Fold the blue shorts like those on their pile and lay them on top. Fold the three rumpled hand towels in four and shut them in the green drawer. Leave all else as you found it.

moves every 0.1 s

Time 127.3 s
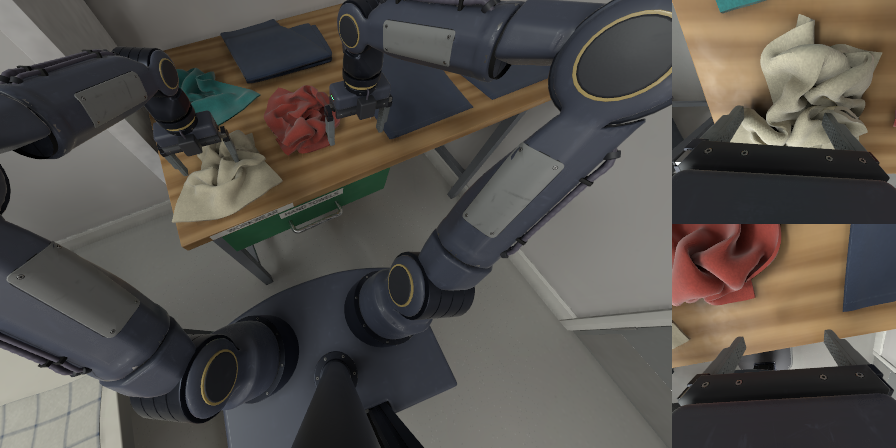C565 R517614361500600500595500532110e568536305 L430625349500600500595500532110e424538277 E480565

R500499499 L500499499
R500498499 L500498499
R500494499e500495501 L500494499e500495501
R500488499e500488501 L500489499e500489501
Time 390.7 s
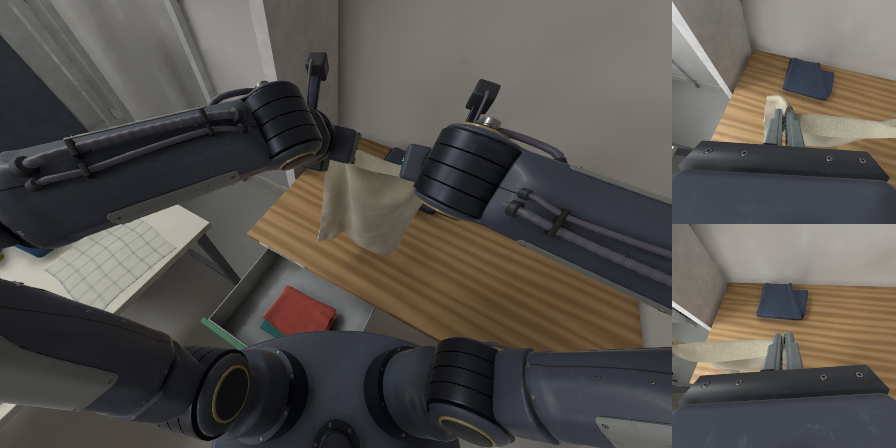C555 R549579335528564572593500464004e595540247 L506579352528565571593500464004e426534267 E500555

R507499492 L507499492
R502499497500500500500
hold
hold
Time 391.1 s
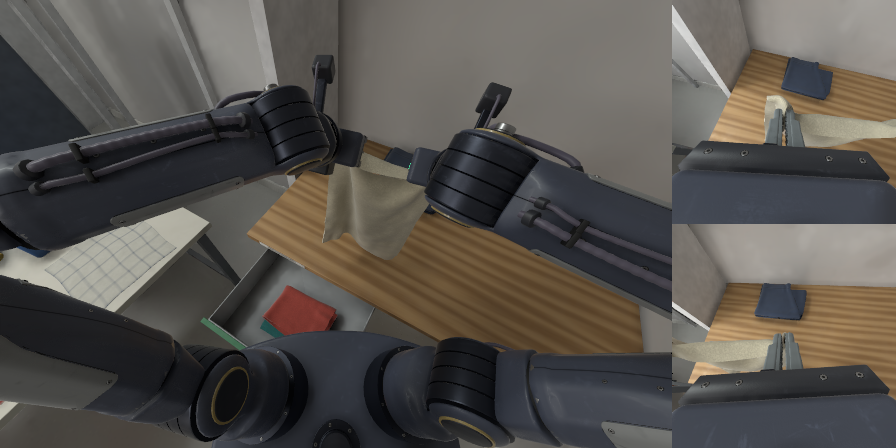C555 R551579333528564572593500464004e598542245 L508579350528565571593500464004e426534267 E500555

hold
hold
R499499499 L499500499
L498500499
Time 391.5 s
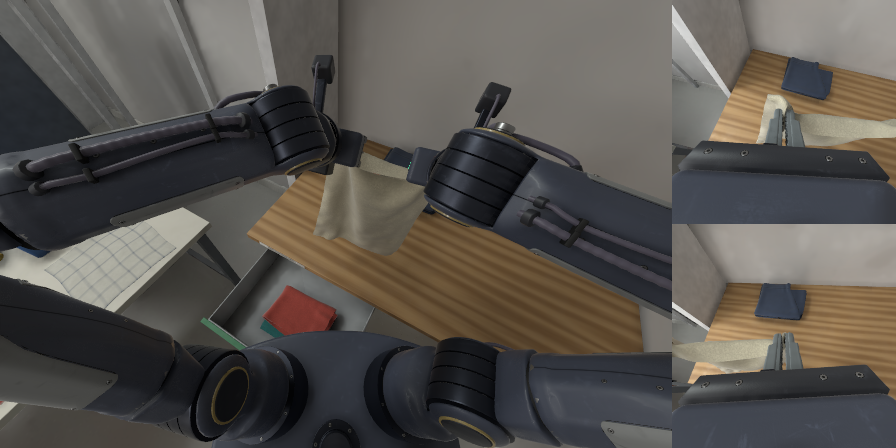C555 R551579333528564572593500464004e598542245 L508579350528565571593500464004e426534267 E500555

hold
hold
hold
hold
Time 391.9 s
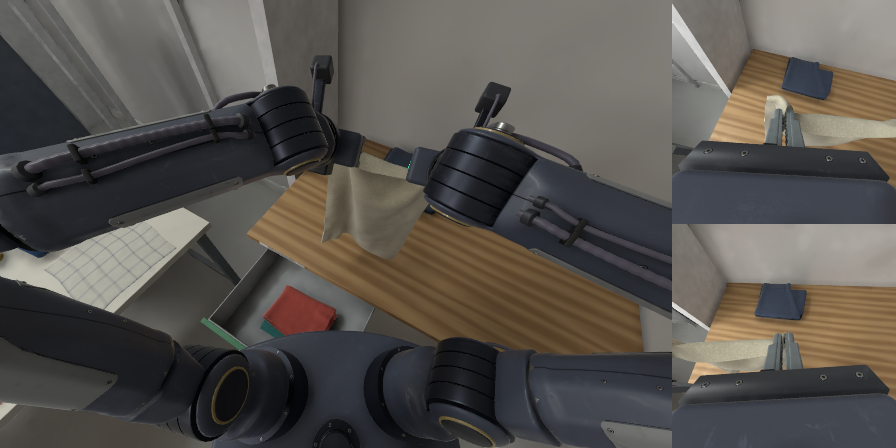C555 R551579333528564572593500464004e598542245 L508579351528565571593500464004e426534267 E500555

hold
hold
hold
hold
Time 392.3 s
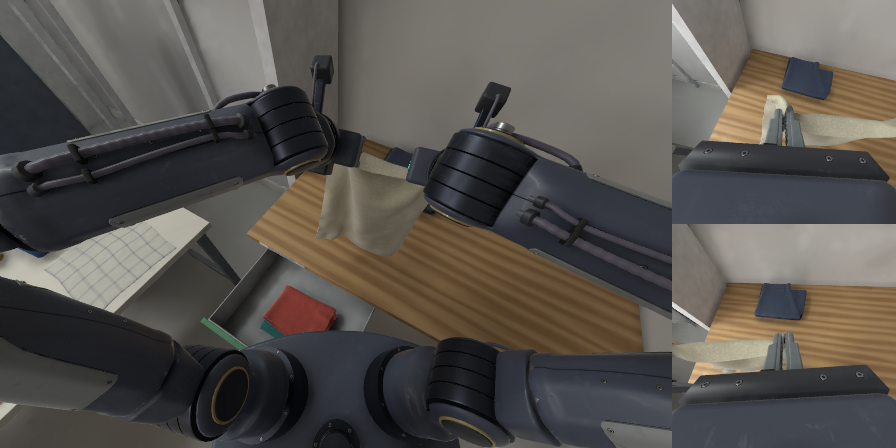C555 R551579333528564572593500464004e598542245 L508579351528565571593500464004e426534267 E500555

hold
hold
hold
hold
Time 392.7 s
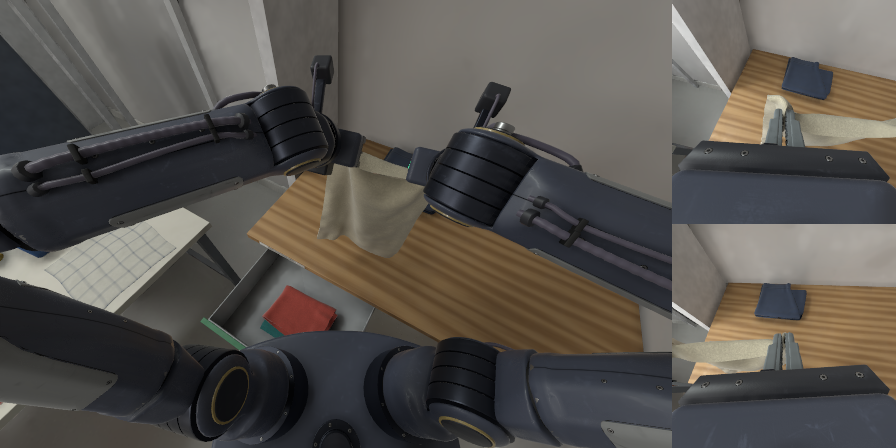C555 R551579333528564572593500464004e598542245 L508579351528565571593500464004e426534267 E500555

hold
hold
hold
hold
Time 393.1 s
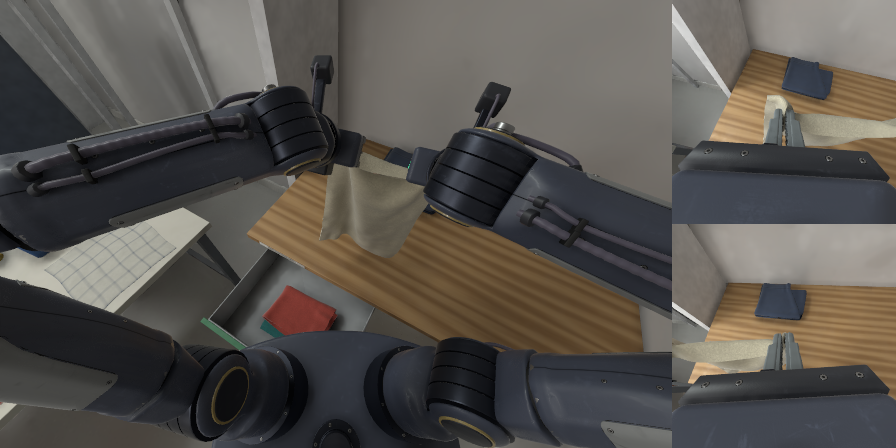C555 R551579333528564572593500464004e598542245 L508579351528565571593500464004e426534267 E500555

hold
hold
hold
hold
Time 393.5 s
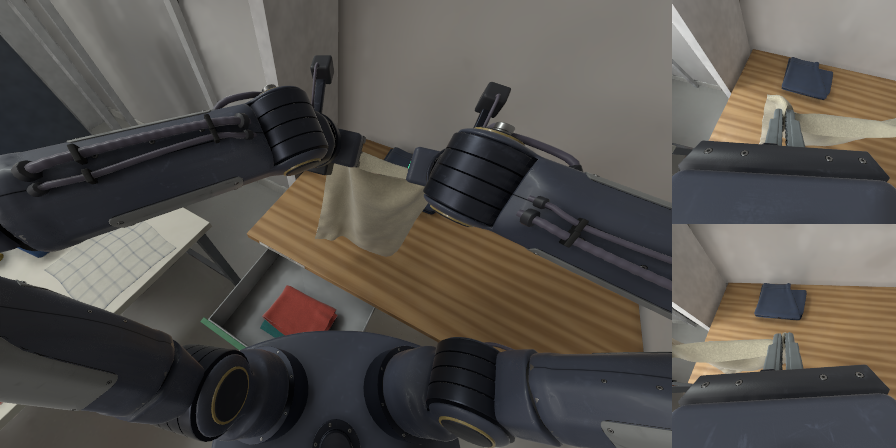C555 R551579333528564572593500464004e598542245 L508579351528565571593500464004e426534267 E500555

hold
hold
hold
hold
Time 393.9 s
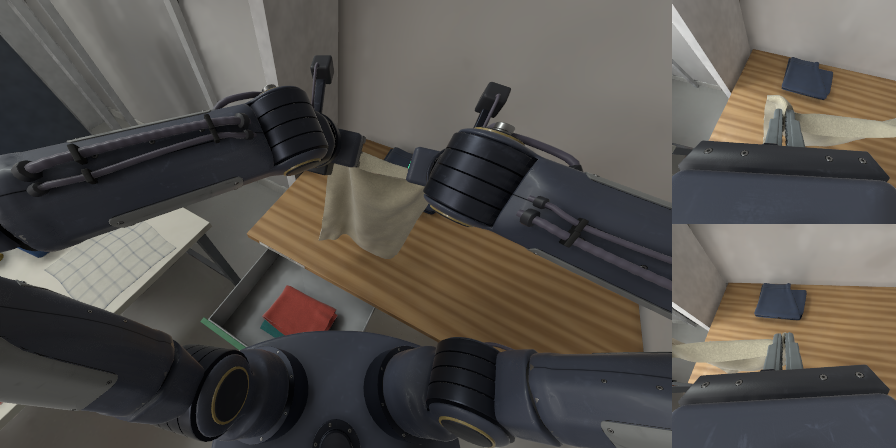C555 R551579333528564572593500464004e598542245 L508579351528565571593500464004e426534267 E500555

hold
hold
hold
hold
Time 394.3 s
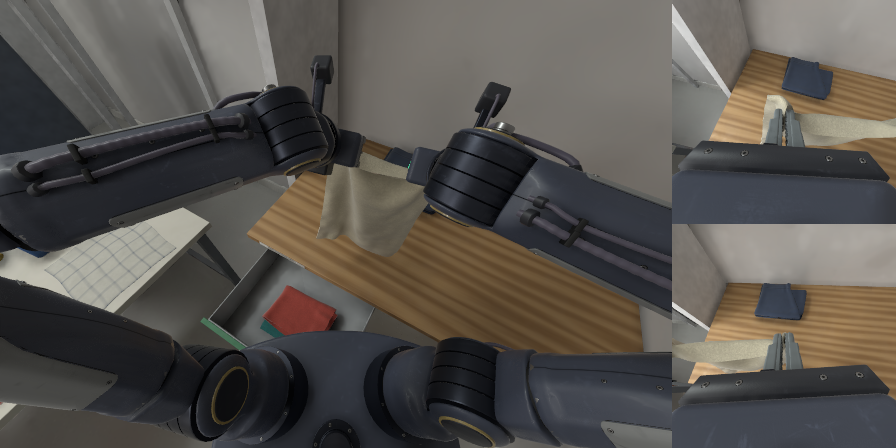C555 R551579333528564572593500464004e598542245 L508579351528565571593500464004e426534267 E500555

hold
hold
hold
hold
